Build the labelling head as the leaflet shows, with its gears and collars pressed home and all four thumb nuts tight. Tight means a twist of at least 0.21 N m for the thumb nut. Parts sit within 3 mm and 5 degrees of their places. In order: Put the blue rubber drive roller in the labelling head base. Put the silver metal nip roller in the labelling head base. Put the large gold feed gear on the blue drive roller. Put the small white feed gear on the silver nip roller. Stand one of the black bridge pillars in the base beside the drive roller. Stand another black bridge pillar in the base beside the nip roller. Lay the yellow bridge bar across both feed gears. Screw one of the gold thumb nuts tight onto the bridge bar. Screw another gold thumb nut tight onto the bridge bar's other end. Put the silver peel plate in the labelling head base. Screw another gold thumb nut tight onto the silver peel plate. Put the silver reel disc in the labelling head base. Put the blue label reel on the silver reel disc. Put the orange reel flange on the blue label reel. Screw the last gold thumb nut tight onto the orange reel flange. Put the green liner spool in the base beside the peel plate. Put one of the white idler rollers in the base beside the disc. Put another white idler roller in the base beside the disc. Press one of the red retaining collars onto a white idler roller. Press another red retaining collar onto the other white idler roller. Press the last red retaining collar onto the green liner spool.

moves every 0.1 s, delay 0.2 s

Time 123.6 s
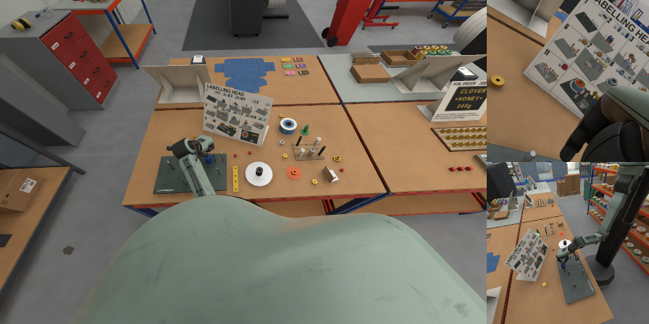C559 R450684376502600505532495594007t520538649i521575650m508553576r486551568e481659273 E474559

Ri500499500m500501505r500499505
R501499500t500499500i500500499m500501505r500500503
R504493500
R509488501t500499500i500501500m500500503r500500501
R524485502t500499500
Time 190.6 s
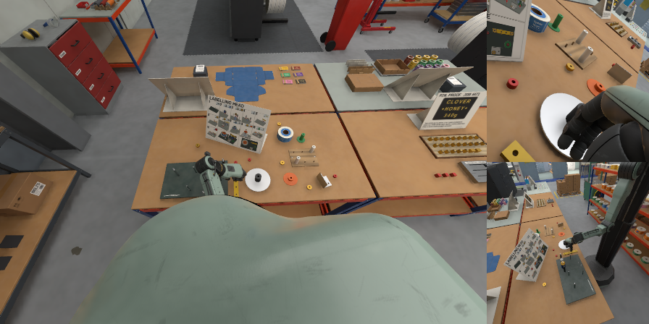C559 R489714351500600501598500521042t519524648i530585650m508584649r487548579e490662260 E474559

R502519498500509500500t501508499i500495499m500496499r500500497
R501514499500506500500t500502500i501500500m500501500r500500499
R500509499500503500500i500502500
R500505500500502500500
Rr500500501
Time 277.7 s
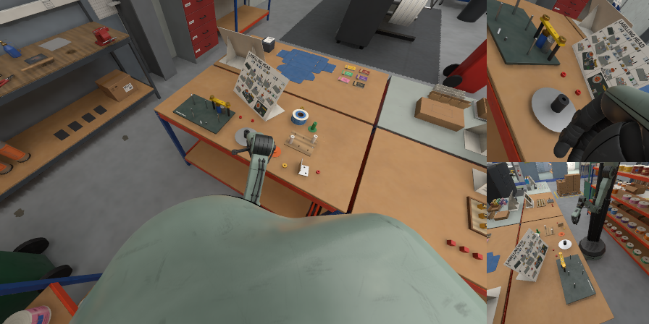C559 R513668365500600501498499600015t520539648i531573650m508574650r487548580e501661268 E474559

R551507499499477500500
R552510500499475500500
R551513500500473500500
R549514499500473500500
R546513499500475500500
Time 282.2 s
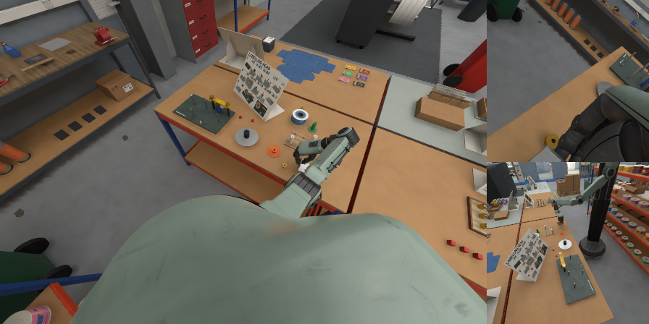C559 R579690366501600500406500533000t520546648i530565650m507563649r487549571e548630299 E474559

R440493513499504500500
R435497512499505500500
R435499509500505500500
R435499503500505501500
R435499497500506501500
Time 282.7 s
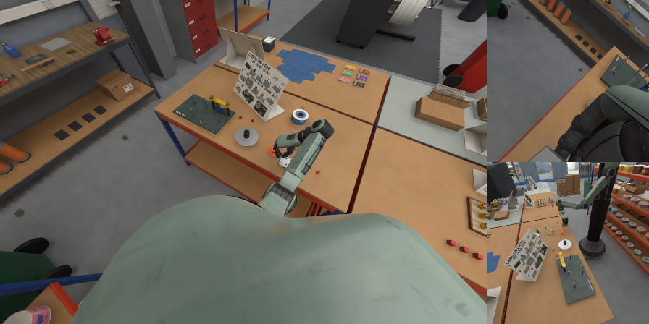C559 R549684372502600499408502540000t520546648i530565650m508563649r486551568e530643296 E474559

R435499491500506500500
R436499485500506500500
R437499480500506500500
R439500475500506500500
R442500472500507500500
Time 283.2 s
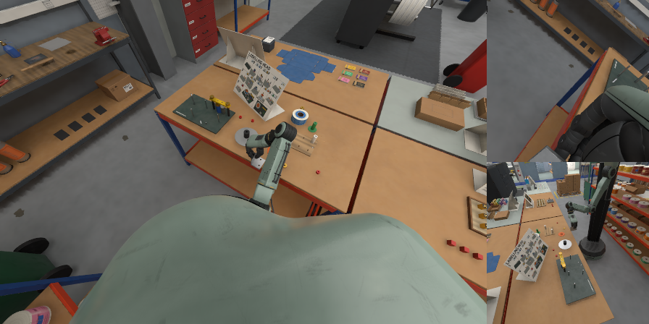C559 R513684369503600499413503550000t520546648i530565650m508563649r486551568e511655284 E473559

R443499469500507501500
R443499467499506501500t501516494r500501500
R444499466499506500500
R447499467499507500500
R450499469500506500500
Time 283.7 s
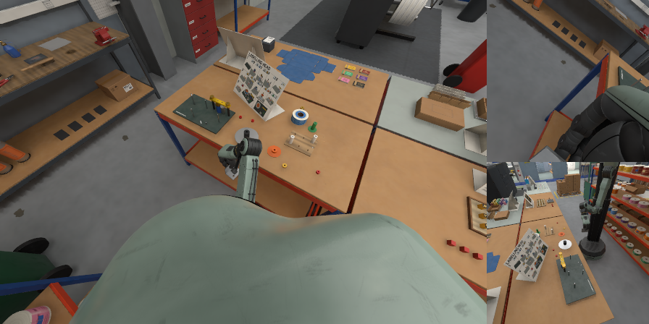C559 R480684354504600498421504561000t520546648i530565650m508563649r486551568e497662263 E474559

R453500471500505500500
R456500473499505501500
R457499475499505501500
R458499475500505501500
R459499475500505501500
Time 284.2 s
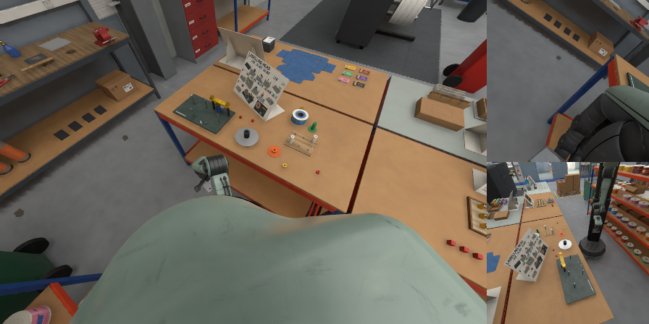C559 R452684337505600497428506570000t520546648i530565650m508563649r486552568e495664247 E474559

R459499475499504500500
R458499475499504500500
R458499475499505501500
R458499475499505501500
R457499474499504500500t500515495m500495498
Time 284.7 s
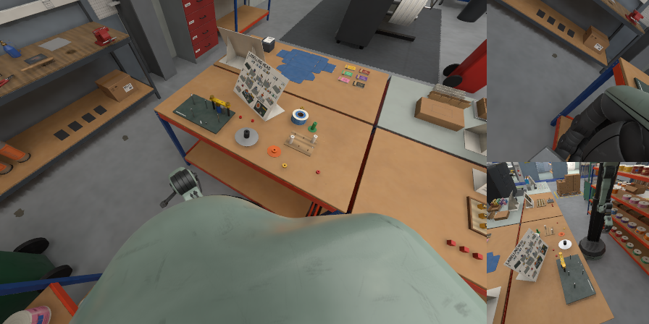C559 R428683323505600496436506576000t520546648i530565650m508563649r486552568e496664245 E474559

R456499472499504500500
R452498471499505501500
R449499469499505500500
R447499467499504500500
R445498466499504500500
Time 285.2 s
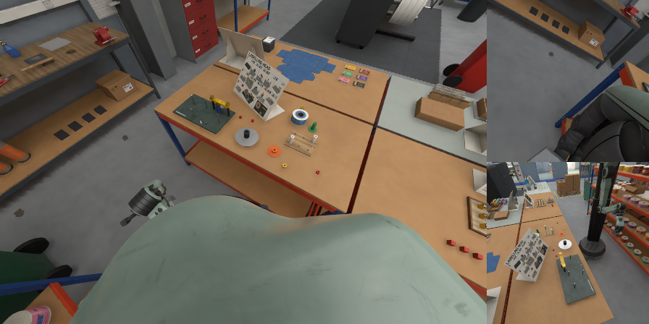C559 R403683307504600495443507582000t519546648i530565650m509564650r486552568e488663250 E474559

R445498466499505500500
R447498466499504501500
R451498469499503501500
R459498474499503500500
R472499482
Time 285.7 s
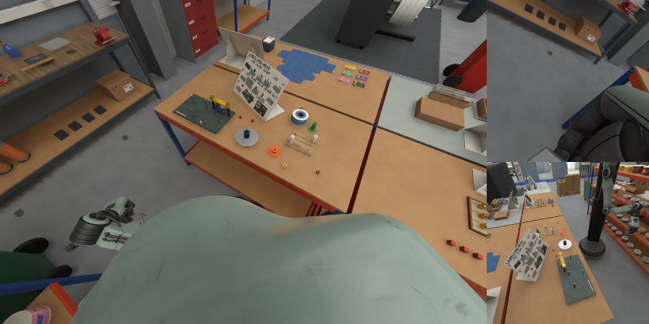C559 R373683289505600494451508587000t519546648i530565650m509564650r486552568e466659252 E474559

R485499491499501501500
R494499497
hold
R501498500
hold
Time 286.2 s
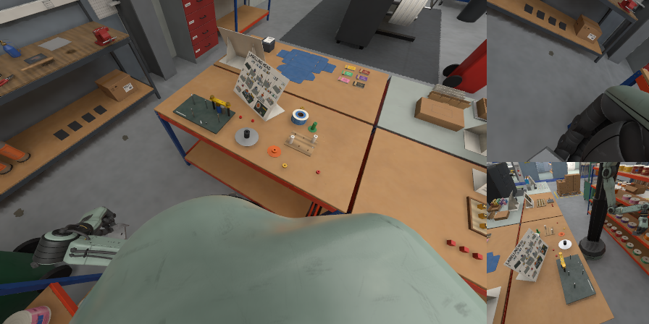C559 R359683280505600493454509589000t519546648i530565650m509564650r486552568e454654251 E474559

R501499501 B501500501
B506500502
B514500502
B523500503
B531500505
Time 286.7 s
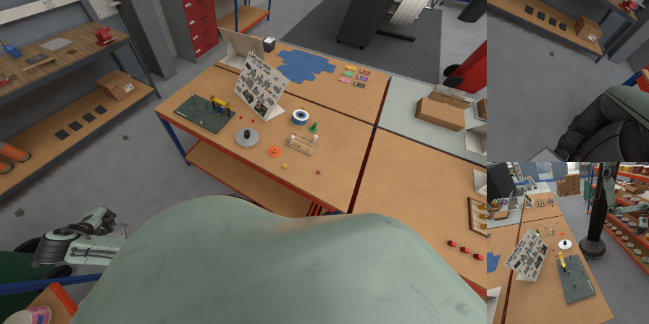C559 R359683280504600493454509588000t519546648i530565650m509564650r486552568e454655251 E473559

B539500506
R499500501 B546500507
B551500508
B554501509
B557501509
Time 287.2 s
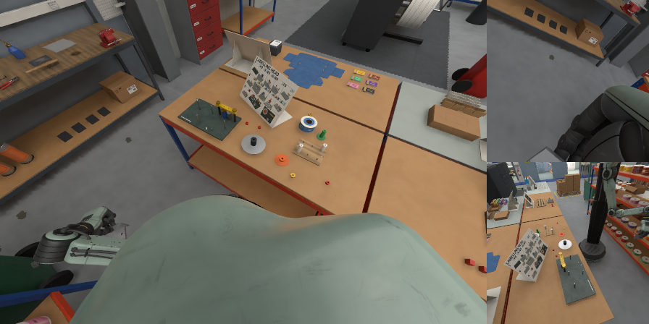C559 R359683280504600493454509588000t519546648i530565650m509564650r486552568e454655251 E473559

B560500507
B560500507
B559501510
B556501509
B552500506
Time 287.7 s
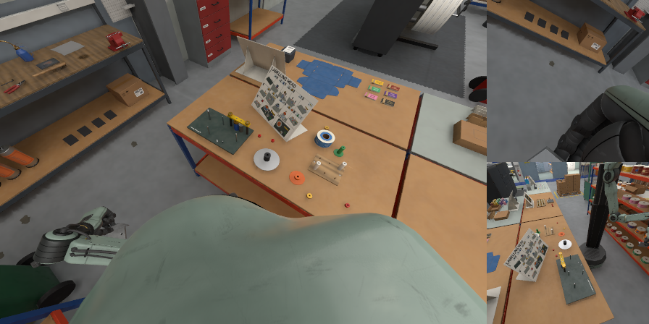C559 R359683280504600492454509588000t519546648i530565650m509564650r486552568e454655251 E473559

B547500506
B541500507
B534500506
B526500504
B518500503
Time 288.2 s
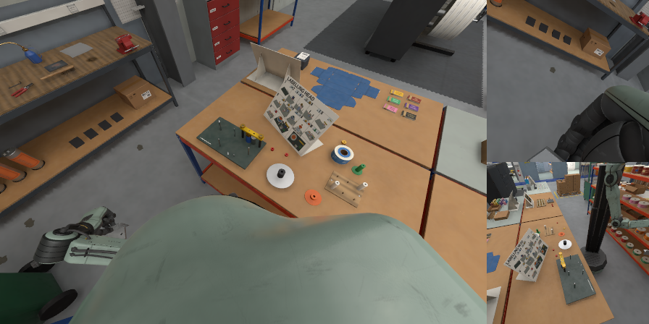C559 R359683280504600492454509588000t519546648i530565650m509564650r486552568e454655250 E474559

B509500501
B502500498
B499500493
B499500487
B500500480
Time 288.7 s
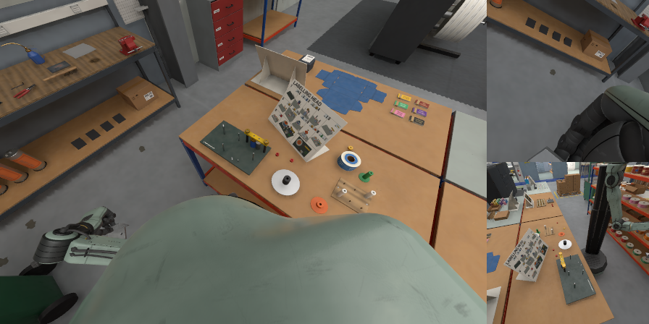C559 R359683280504600492454509588000t519546648i530565650m509564650r486552568e454655250 E474559

B500500474
R500499502 B500500469
B500500464
B500500459
R501499500 B500500454
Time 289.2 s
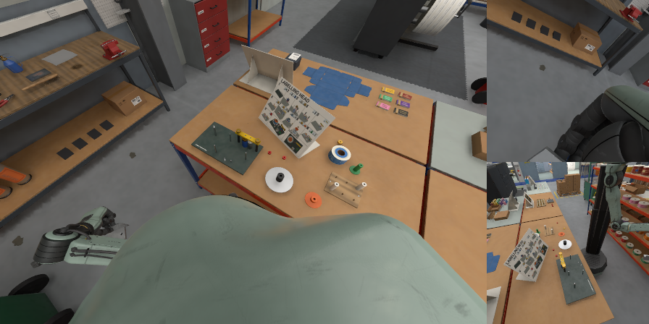C559 R359683280504600492454509588000t519546648i530565650m509564650r486552568e454655250 E474559

B500500450
B500500446
R501499501 B500500442
Rt501516494i500494498m499494497 B500500439
B500500437
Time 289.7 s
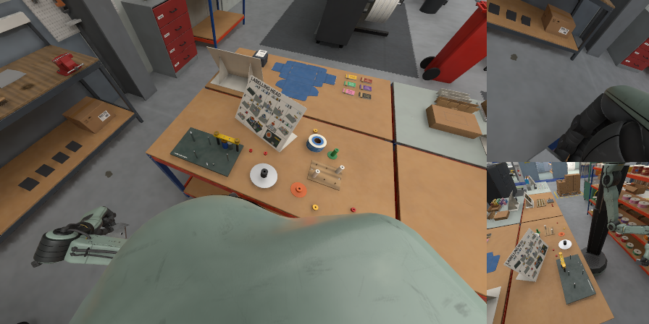C559 R359683280504600492454509588000t519546648i530565650m509564650r486552568e454655251 E474559

B500500435
B500500433
B500500433
B500500433
B500500433
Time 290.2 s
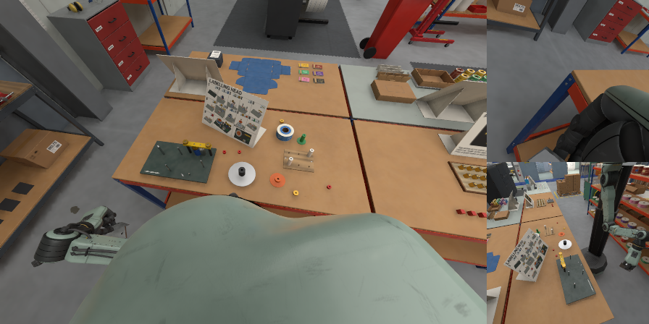C559 R359683281504600492454509588000t519546648i531564650m508564650r486552568e454655251 E474559

B500500434
B500500436
B500500438
B500500441
B500500444
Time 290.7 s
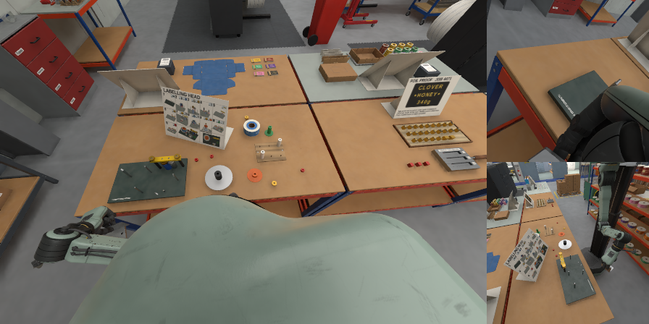C559 R359683281504600492454509588000t519546648i531564650m508564650r486552568e454655251 E474559

B500500447
B500500451
B500500456
R500499499 B500500462
B500500467
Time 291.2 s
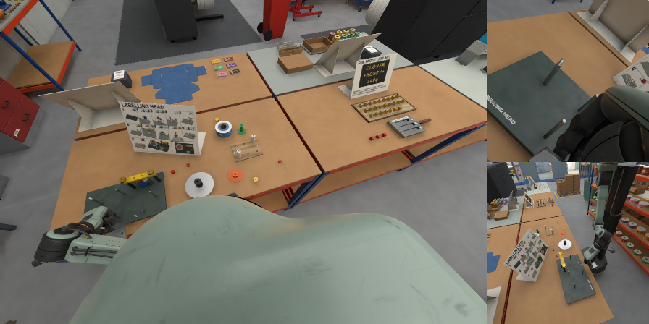C559 R359683281504600492454509588000t519546648i531564650m508564650r486552568e454655251 E473559

B500500472
B500500478
B500500484
R500499499 B500500490
hold
